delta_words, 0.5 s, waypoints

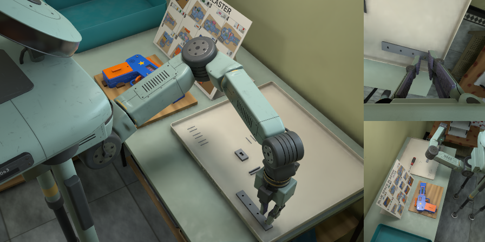R 199 947 608, 0 100 1, 70 1 -71, 17. Base. Camera 1004, -2 71 71, 100 3 0

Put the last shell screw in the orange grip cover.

R right 1 down 25
